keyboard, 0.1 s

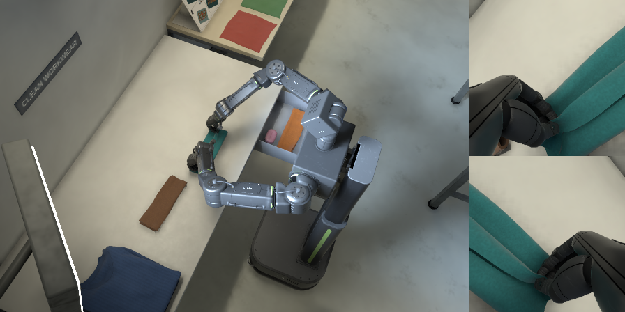R -36 1810 1152, 28 95 -11, -89 30 34, 0, tips 13 34 103, 17 47 105, 4 46 104, -11 43 102, -23 45 92. L -114 1811 956, 28 95 -11, 89 -30 -35, 0, tips 13 -34 103, 18 -47 105, 3 -45 104, -10 -41 102, -23 -43 92. Base. Camera 2641, 3 87 49, 100 -3 0

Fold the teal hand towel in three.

R> x1 thumb -1 -3 1 index 0 3 1 middle 0 2 0 ring 0 2 0 little -1 2 0 L> thumb -1 4 2 index 0 -3 2 middle 1 -3 1 ring 0 -2 0 little -1 -2 1
